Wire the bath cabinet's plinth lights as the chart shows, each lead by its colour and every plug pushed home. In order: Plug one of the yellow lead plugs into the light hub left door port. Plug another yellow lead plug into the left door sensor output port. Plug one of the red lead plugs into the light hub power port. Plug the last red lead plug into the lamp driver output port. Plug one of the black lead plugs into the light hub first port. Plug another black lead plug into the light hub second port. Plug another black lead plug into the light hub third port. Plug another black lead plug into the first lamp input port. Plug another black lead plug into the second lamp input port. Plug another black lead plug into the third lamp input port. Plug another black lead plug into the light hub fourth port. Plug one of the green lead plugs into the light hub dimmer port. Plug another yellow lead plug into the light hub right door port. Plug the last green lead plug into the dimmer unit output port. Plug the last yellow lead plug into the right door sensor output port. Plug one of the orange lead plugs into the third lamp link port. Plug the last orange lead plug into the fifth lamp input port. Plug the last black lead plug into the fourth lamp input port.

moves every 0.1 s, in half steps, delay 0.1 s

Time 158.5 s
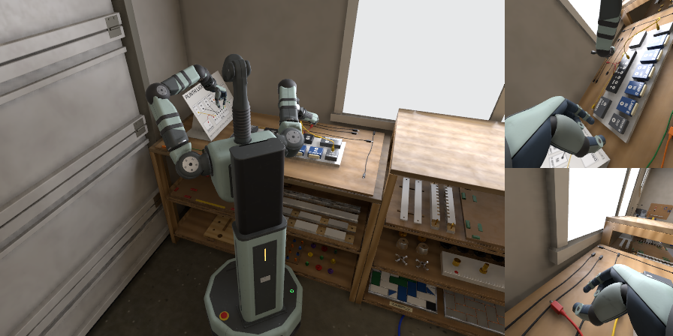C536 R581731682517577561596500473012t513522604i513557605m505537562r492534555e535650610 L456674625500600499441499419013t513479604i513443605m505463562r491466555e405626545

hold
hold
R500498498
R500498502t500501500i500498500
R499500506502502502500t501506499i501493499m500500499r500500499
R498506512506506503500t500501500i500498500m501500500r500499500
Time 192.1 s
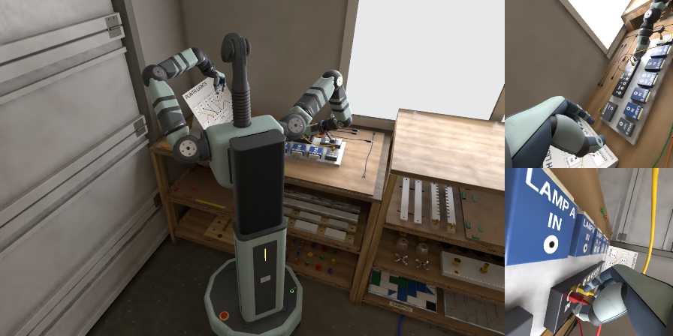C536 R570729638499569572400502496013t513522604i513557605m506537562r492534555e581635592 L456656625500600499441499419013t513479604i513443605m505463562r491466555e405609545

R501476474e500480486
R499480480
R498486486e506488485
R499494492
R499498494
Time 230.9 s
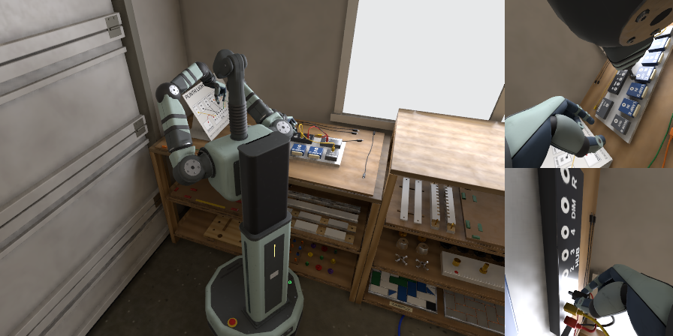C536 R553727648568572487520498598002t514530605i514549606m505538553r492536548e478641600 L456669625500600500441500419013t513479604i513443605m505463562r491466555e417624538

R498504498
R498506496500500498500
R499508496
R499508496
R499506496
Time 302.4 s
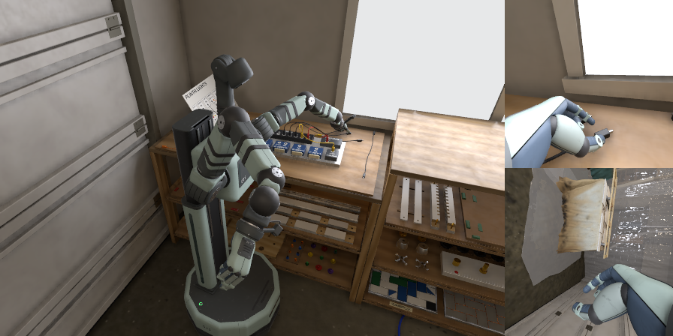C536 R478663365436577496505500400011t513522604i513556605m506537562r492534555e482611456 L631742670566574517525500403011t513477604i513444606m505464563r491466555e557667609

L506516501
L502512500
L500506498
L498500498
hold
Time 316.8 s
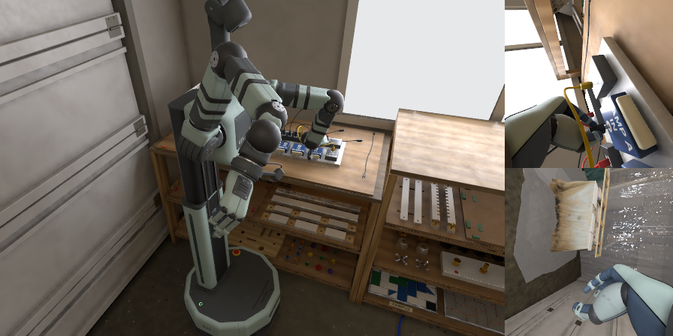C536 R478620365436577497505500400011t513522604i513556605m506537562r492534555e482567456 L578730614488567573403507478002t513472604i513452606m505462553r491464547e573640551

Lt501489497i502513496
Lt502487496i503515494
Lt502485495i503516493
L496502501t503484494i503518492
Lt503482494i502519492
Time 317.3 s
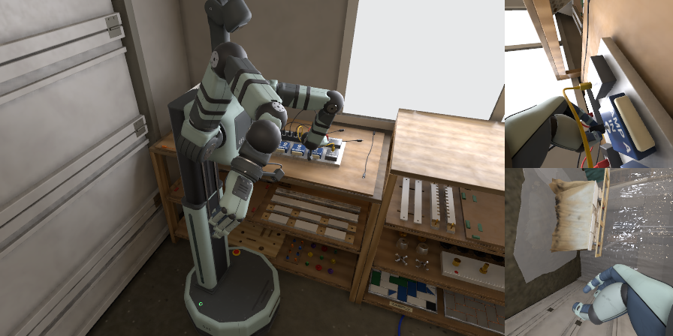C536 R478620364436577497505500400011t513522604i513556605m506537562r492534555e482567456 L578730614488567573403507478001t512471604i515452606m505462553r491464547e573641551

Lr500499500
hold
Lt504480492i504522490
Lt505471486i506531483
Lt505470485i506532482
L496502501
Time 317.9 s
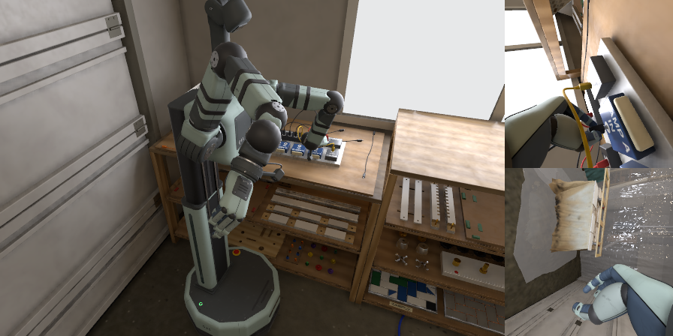C536 R478620364436577497505500400011t513522604i513556605m506537562r492534555e482567456 L578730614488567573403507478000t511470604i514452606m505462553r491463547e573641551

L494504499i506532482
L494506499
hold
L492506501
L490508501
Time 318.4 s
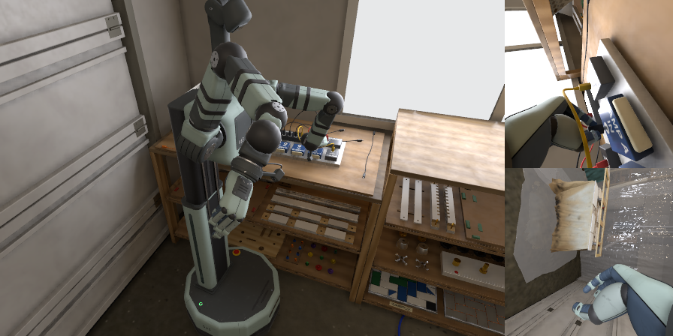C536 R478620364436577497505500400011t513522604i513556605m506537562r492534555e482567456 L578731614488567573403507478000t510469604i514452606m505462553r491463547e573642551

L490508499
L490510499498500502500
L490512499
L490512499
hold
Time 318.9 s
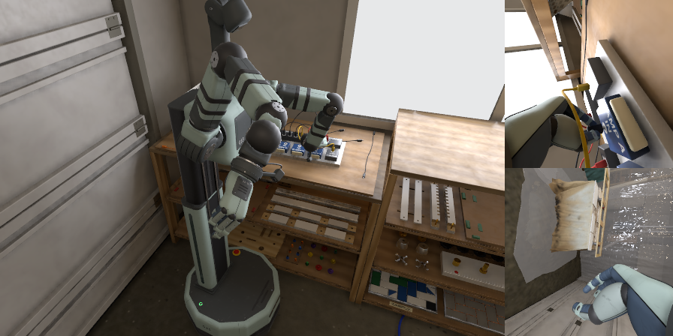C536 R478620364436577497505500400011t513522604i513556605m506537562r492534555e482567456 L577731613489567573403507478000t509468603i513451607m505462553r491463547e573643550

L492510501t507472486i507535481
hold
hold
L490510503
hold
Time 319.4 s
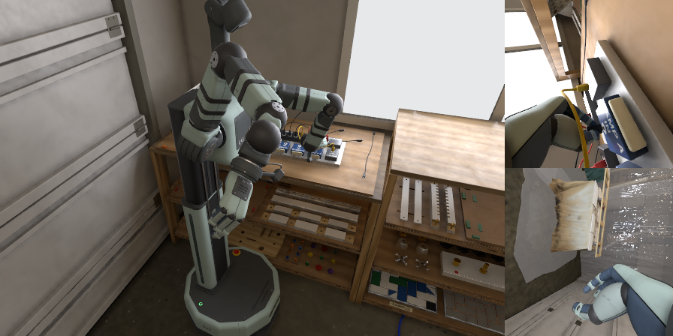C536 R478620364436577497505500400011t513522604i513556605m506537562r492534555e482567456 L577732613489567573403507478000t508467603i513450607m505462553r491463547e573643550

L490510503
hold
L488512504
L488514502
hold
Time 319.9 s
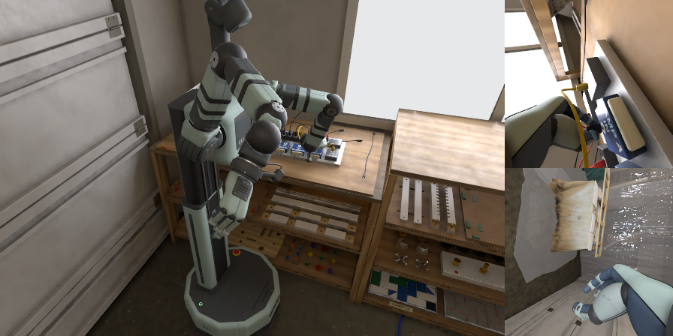C536 R478621364436577497505500400011t513522604i513556605m506537562r492534555e482567456 L577732613489567573403507479000t508467603i513450607m505462553r491463547e573644550

hold
hold
L490508503
L489510505
hold
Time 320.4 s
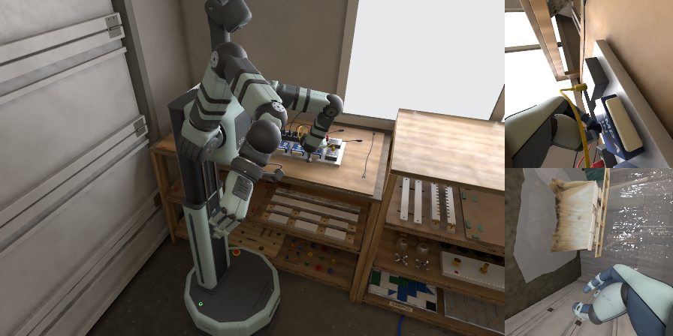C536 R478620364436577497505500400011t513522604i513556605m506537562r492534555e482567456 L577733614489567573403507479000t508467603i513450607m505462553r491463547e573644550

L488510504
L488512504
L488514504
L488514504
hold
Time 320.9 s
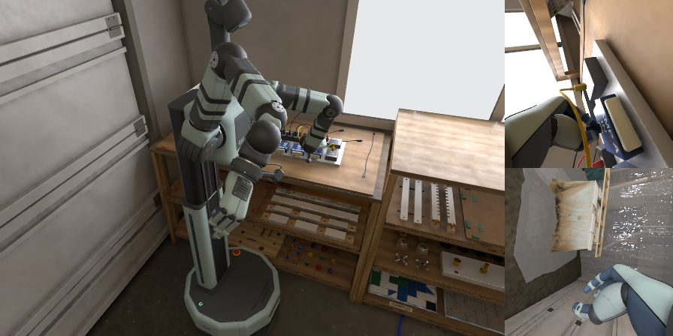C536 R478621364436577497505500400011t513522604i513556605m506537562r492534555e482567456 L577733614489567573403508479000t508466603i513449607m505462553r491463547e573645550

hold
L492510503
L495506505
L497502504
L499500506
hold
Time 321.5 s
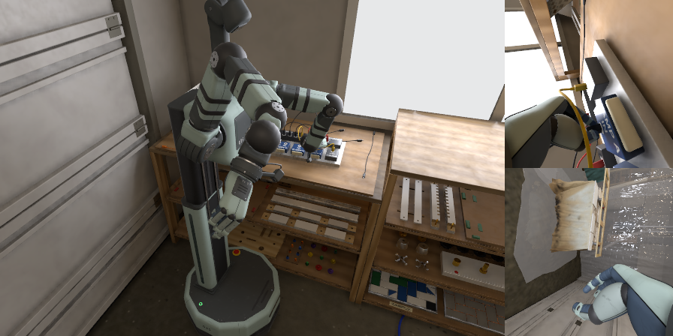C536 R478620364436577497505500400011t513522604i513556605m506537562r492534555e482567456 L577733614489568573403507478000t508467603i513450607m505462553r491463547e573644550

hold
Lt507471485i507535480
hold
Lt508471486
Lt507479491i505526487m500500502r500501502
Lt505496498i501508496m500501504r500502505
Lt504508500i499494498m500502507r500501506
Lt504509501i499492499m500501507r500502506
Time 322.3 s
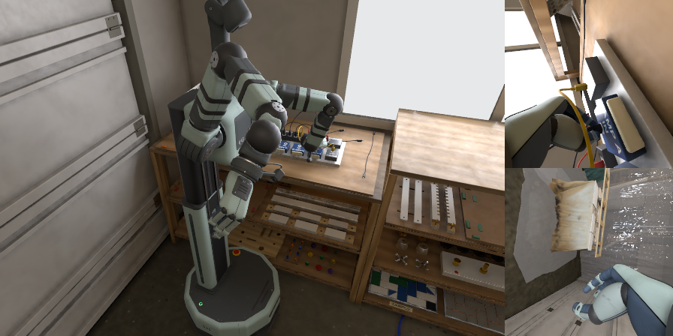C536 R478620364436577497505500400011t513522604i513556605m506537562r492534555e482567456 L577733614488568573403507478001t510471604i513450606m505463557r491465551e573643551

Lt504509501i500492499r500501504
Lt501505501i500495500
Lt500501500i500499500m500500502
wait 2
L498498500i500501500
L499490496
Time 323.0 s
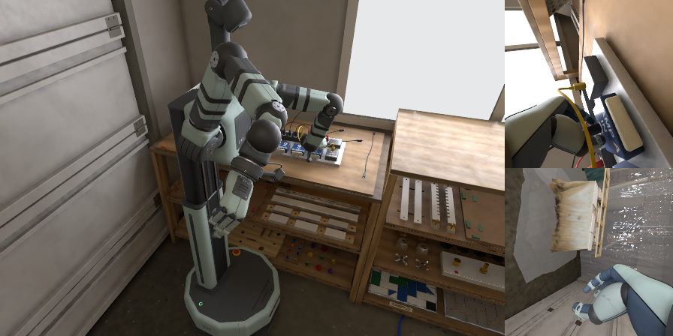C536 R478620364436577497505500400011t513522604i513556605m506537562r492534555e482567456 L577733614488568573403506478012t513478605i513443605m506464563r491466555e573644551

L499480490
L500470482
L501462478
L503458475
L503458477
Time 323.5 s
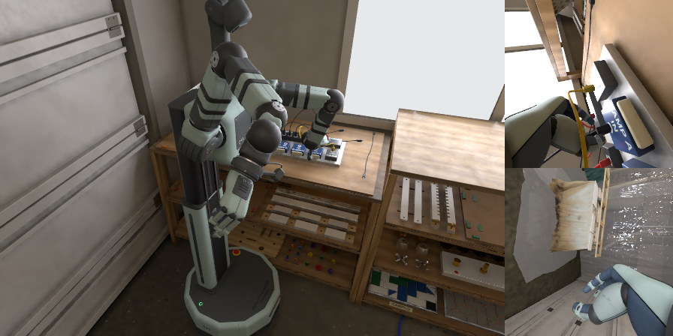C536 R478620365436577497505500400011t513522604i513556605m506537562r492534555e482567456 L578727611488568573403506478011t513478604i513444605m506464563r491466555e573637549

L504466481
L502476488
L499486494
hold
hold
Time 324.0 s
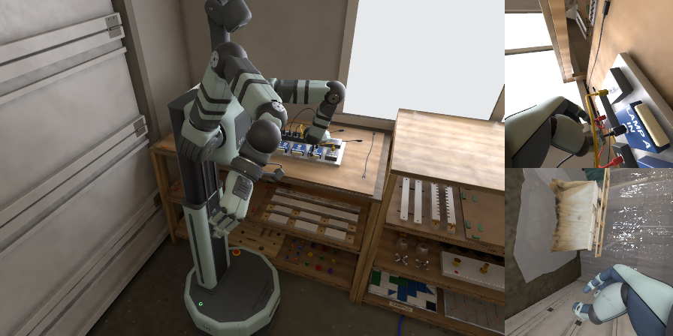C536 R478620364436577497505500400011t513522604i513556605m506537562r492534555e482567456 L579719606488568573403506478011t513478604i513444605m506464563r491466555e573629546

hold
hold
hold
L500482500498498496500
L506462497495496495500
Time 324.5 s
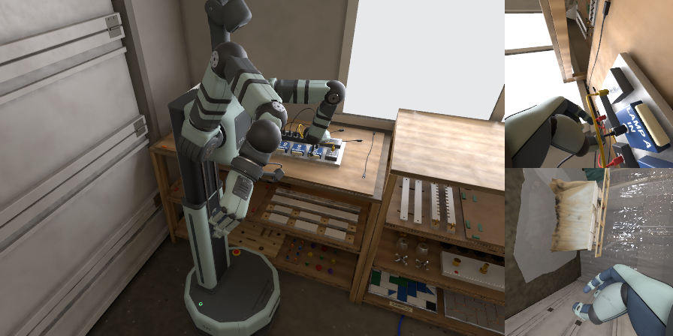C536 R478620365436577497505500400011t513522604i513556605m506537562r492534555e482567456 L579719606488568573403506478011t513478604i513444605m506464563r491466555e573629546

L509444495493494493500
L513434494493492491500
L515436494490490487500
L516442496488490485500
L521452503486488482500
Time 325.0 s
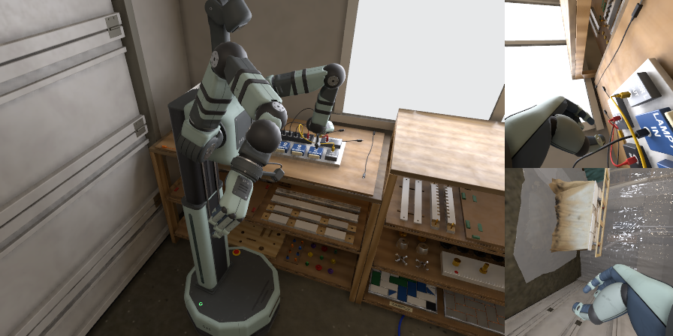C536 R478620365436577497505500400011t513522604i513556605m506537562r492534555e482567456 L582706605489573567405512471011t513478604i513444605m506464563r491466555e570611549

L525462509483484480500e478444545
L530466512481482478500
L530470516481484478500
L529470523483484478500
L531472524481484478500
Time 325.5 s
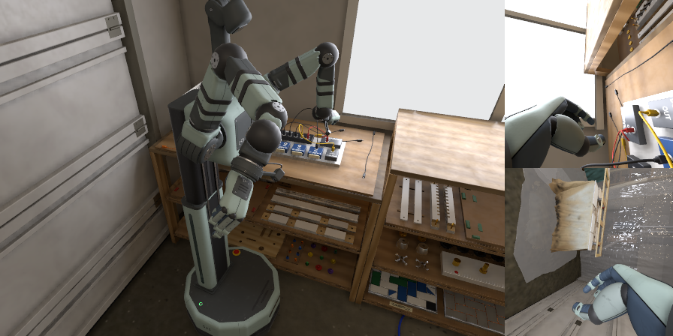C536 R478620365436577497505500400011t513522604i513556605m506537562r492534555e482568456 L590695607496585552414524454011t513478604i513444605m506464563r491466555e563594564

L534476528481484478500
L536478532483484478500
L535482534483484478500
L535484536481484478500
L531486536481484478500
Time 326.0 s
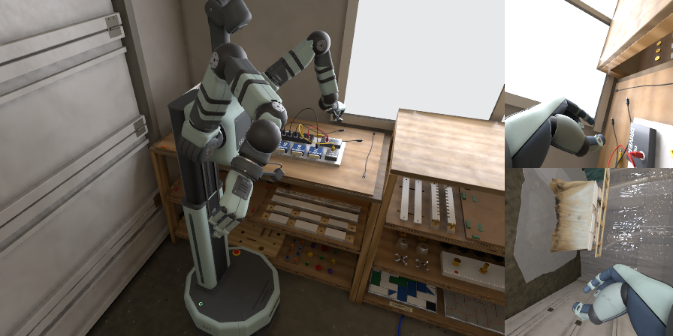C536 R478620365436577497505500400011t513522604i513556605m506537562r492534555e482568456 L600690614506592539427530439011t513478604i513444605m506464563r491466555e558590574

L529488537481484478500
L529492535481482476500
L526494533481482478500
L526496531483484478500
L526496529483484478500
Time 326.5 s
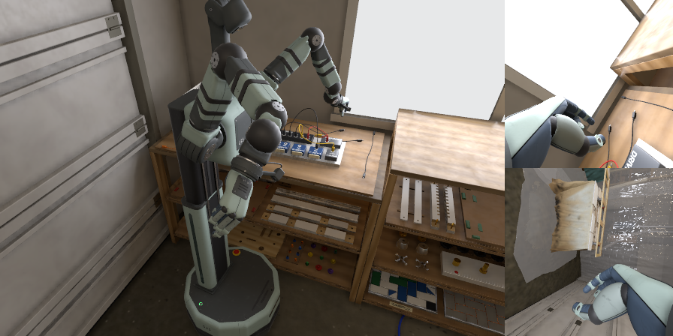C536 R478620365436577497505500400011t513522604i513556605m506537562r492534555e482568456 L609688623520595524444531423011t513478604i513444605m506464563r491466555e554590586

L524498531481484476500
L522500533481484476500
L522500533483484478500
L527498535483484478500e493522537
L527498537481484478500
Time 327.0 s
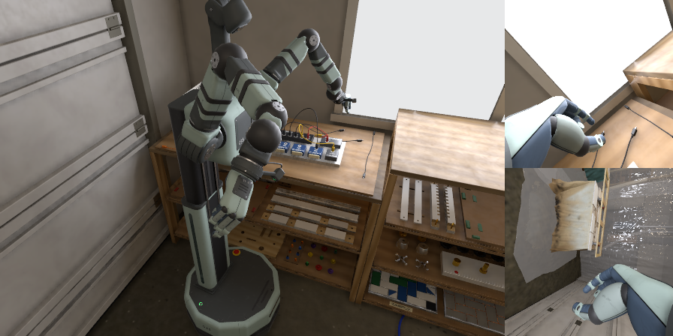C536 R478620365436577497505500400011t513522604i513556605m506537562r492534555e482568456 L617688631536592512462526411011t513478604i513444605m506464563r491466555e552593596

L525498537481484478500
L523500537483484478500
L525502535483484476500
L525504537481482478500
L525504539481484478500
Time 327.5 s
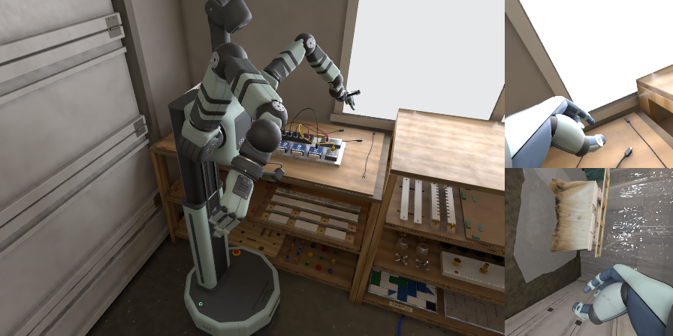C536 R478620365436577497505500400011t513522604i513556605m506537562r492534555e482568456 L625688641553585503481516403011t513478604i513444605m506464563r491466555e550600605

L523504537483484478500
L522504533485486480500
L518502528488490485500
L509500521491492489500
L502498512
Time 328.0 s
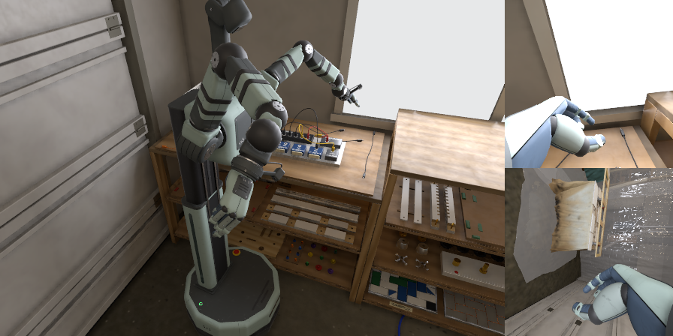C536 R478620365436577496505500400011t513522604i513556605m506537562r492534555e482568456 L633690651568574499497501400011t513478604i513444605m506464563r491466555e549610612

hold
hold
hold
L498498498
hold
R496502499 L496500501
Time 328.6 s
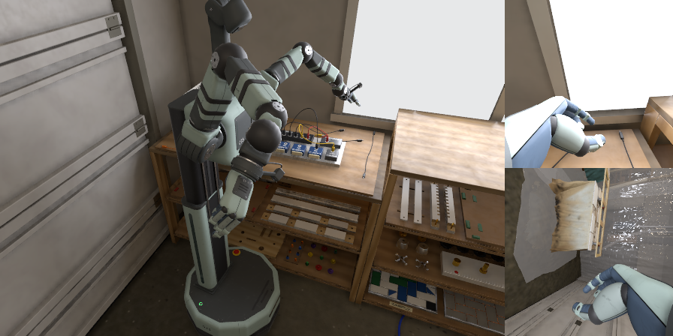C536 R478620365436577497505500400011t513522604i513556605m506537562r492534555e482568456 L634690652569572499498500400011t513478604i513444605m506464563r491466555e549610612

R496510499e504512499 L496508501e500514502
R496524499e504526499 L496520499e500526502
R496536501e504538499 L498532498e500538500
R498544498e502544500 L498540498e502546500
R498552498e502546498 L498550498e504552499
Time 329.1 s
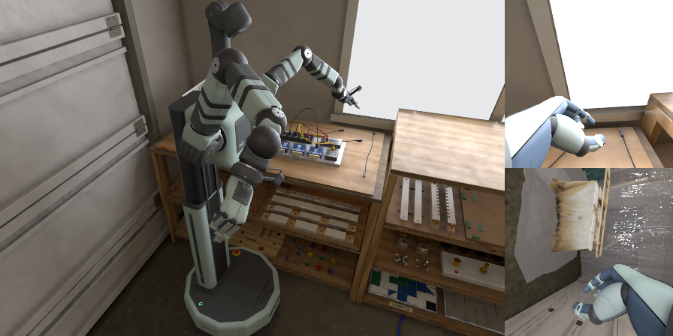C536 R478625365436577497505500400011t513522604i513556605m506537562r492534555e482572456 L634695652569572499498500400011t513478604i513444605m506464563r491466555e549615613

R496552499e502544498 L498548498e504550499
R496546501e502544500 L496542501e502548500
R496542501e502544500 L496538501e500544500
R496540499e502544500 L496538499e502544500
R496542499e504544499 L498540498e502544500
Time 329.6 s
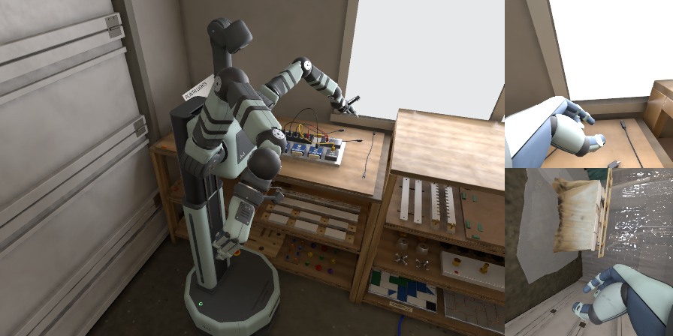C536 R478638365436577496505500400011t513522604i513556605m506537562r492534555e482584456 L634707652569573499498500400011t513478604i513444605m506464563r491466555e550627613

R498542498e504542499 L498540498e502544500
R498540498e502542500 L498536498e502542500
R496540499e502544500 L496538499e500542500
R496542501e502544500 L496540499e502544500
R496540501e502542500 L496538501e502542500
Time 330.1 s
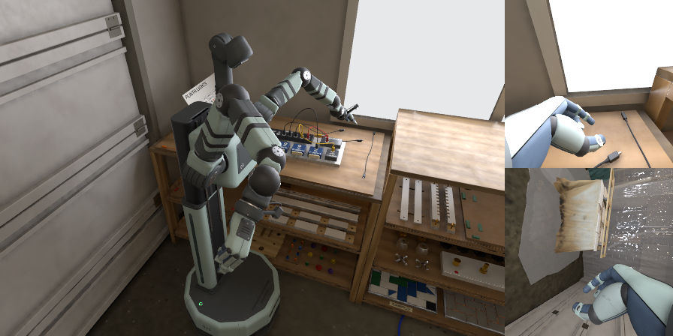C536 R478649365436577497505500400011t513522604i513556605m506537562r492534555e483595456 L634719652569573499498500400011t513478604i513444605m506464563r491466555e550639613

R496540499e502542500 L498536500e502542500
R496540499e502542498 L498536500e502542500
R498542498e502542498 L498538498e502542500
R498538498e502542500 L496536499e500540500
R498526498e502542504 L496524499e498532498
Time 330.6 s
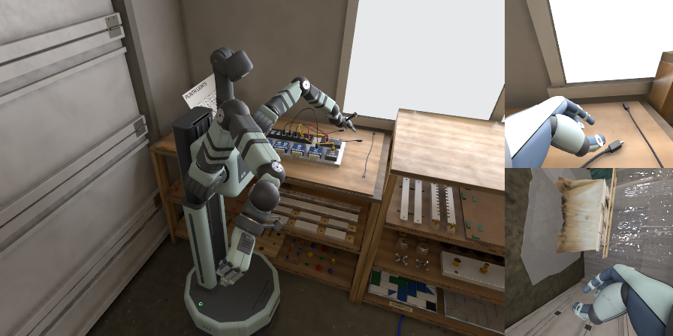C536 R478660365436577496505500400011t513522604i513556605m506537562r492534555e482606455 L634730652569572499498500400011t513478604i513444605m506464563r491466555e550650613

R496514501 L498510498
hold
L496498501
hold
hold
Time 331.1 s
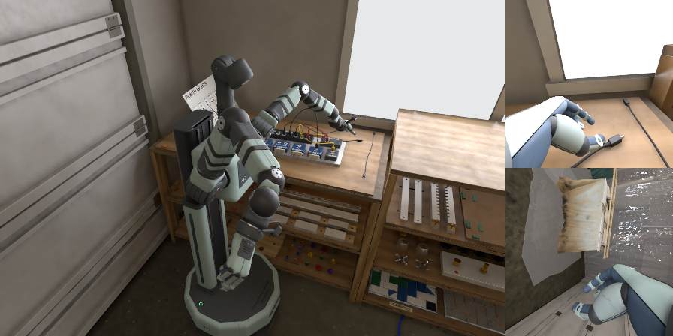C536 R478664365436577496505500400011t513522604i513556605m506537562r492534555e482611456 L634733652569572499498500400011t513478604i513444605m506464563r491466555e549654612

R498502498
L500500498
L506504497
L512512496500502498500
L516518496
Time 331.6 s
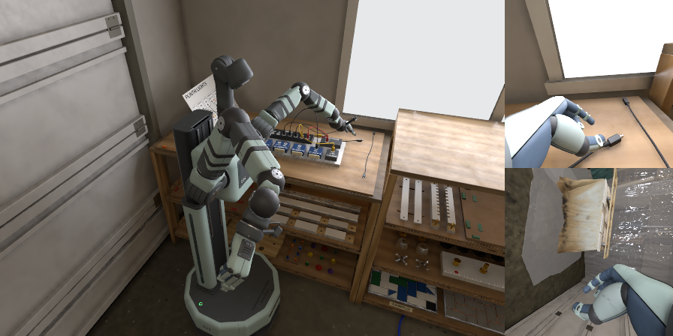C536 R478664365436577497505500400011t513522604i513556605m506537562r492534555e483611456 L635734651569572499498500400011t513478604i513444605m506464563r491466555e550655612

L519522494500504500500
L521526493500504500500
L520526495500504498500
L514526498
L510524499
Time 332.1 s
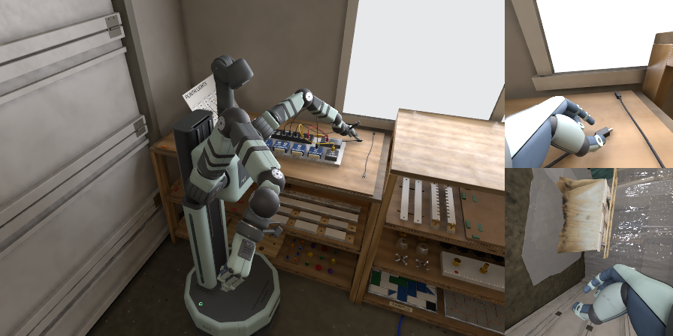C536 R478664365436577496505500400011t513522604i513556605m506537562r492534555e483611456 L641742650569572496495500400011t513478604i513444605m506464563r491466555e554662611

L506520499
L502512500
L500502498
hold
hold
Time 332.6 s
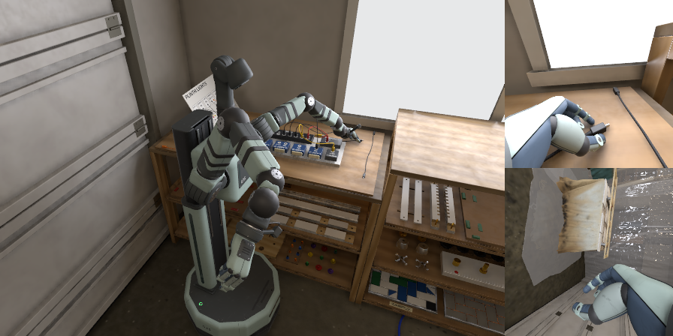C536 R478664365436577497505500400011t513522604i513556605m506537562r492534555e482611456 L642745650570572496495500400011t514477604i513444605m506464563r491466555e556667610

L498502496t499499500
Lt499496500i500504500
L498504496t499496500
Lt499496500
Lt499495500i500505500
Li500505500
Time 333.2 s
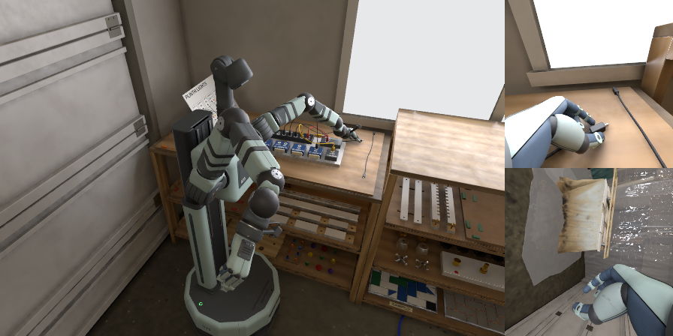C536 R478664365436577497505500400011t513522604i513556605m506537562r492534555e483611456 L642745650570571497495500400006t514473605i513446606m506464563r491466555e556667610

Lt499495500i500506500
Lt499495500i501507500
L498504496t499495500i501508500
Lt499495498i500507497m500500499
Lt500489495i502513494m500500498r500500498
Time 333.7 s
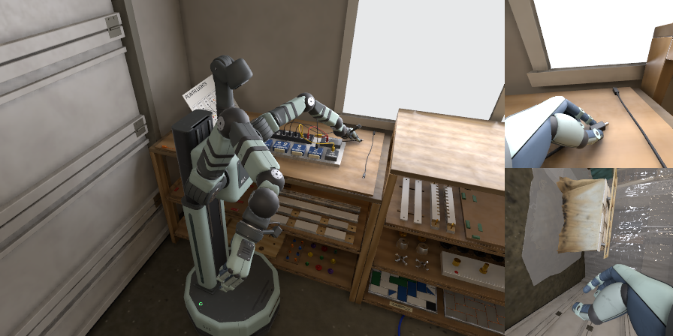C536 R478664365436577497505500400011t513522604i513556605m506537562r492534555e483611456 L642745650570571497495501400001t514470605i513449607m506464563r491466555e556667610

Lt501484493i503519491m500500497
Lt501483493m500500497r500500497
Lm500500497
Lm500500497r500500498
Lr500500498
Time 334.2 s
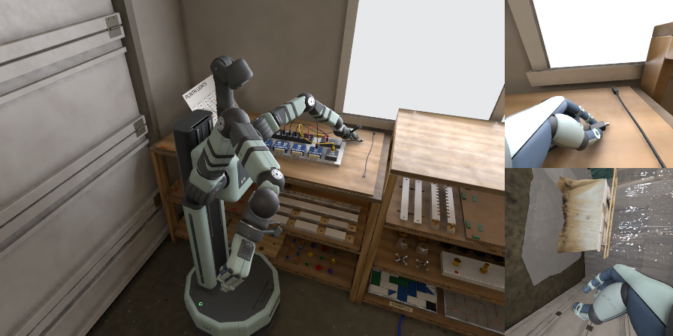C536 R478664365436577497505500400011t513522604i513556605m506537562r492534555e483611456 L642745650570571496495500400000t514469604i516450606m506464558r491466552e556667610

Lm500500497r500500498
L496494501
L494486501m500500497r500499498
L492472501t501487495i500516494r500499498
L488460500t502492497i499511496m500499498r500499498
L484456498504504503500t503493498i499509497r500499498
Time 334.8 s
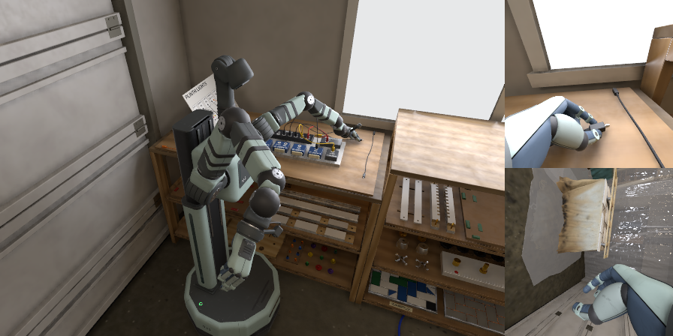C536 R478664365436577496505500400011t513522604i513556605m506537562r492534555e482611456 L642742650569572496495500400000t512469604i514450606m506464554r491465549e554663611

L479458497507508509500
L475462495510510513500
L471462496512510513500
L467466496512508513500
L465472494509508511500
